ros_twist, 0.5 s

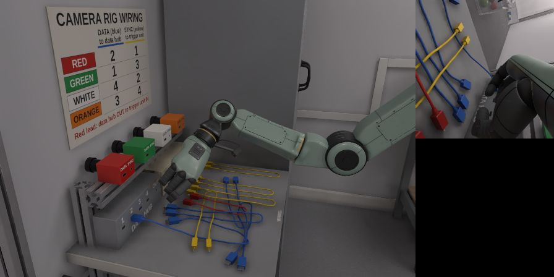R 710 388 56, 51 29 -81, -41 91 7, 13, tips 23 33 128, 23 79 130, 8 52 89, -13 49 79. Camera 197 963 512, 53 -77 -36, -83 -56 0

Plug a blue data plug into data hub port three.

twist: {linear: {x: 0.047, y: 0.042, z: -0.064}, angular: {x: -0.02, y: 0.01, z: 0.00}}
gripper: {position: 0.013}
thumb: {thumb_x: 0.000, thumb_y: 0.000, thumb_z: 0.000}
index: {index_x: 0.000, index_y: 0.000, index_z: 0.000}
middle: {middle_x: 0.000, middle_y: 0.000, middle_z: 0.000}
ring: {ring_x: 0.000, ring_y: 0.000, ring_z: 0.000}
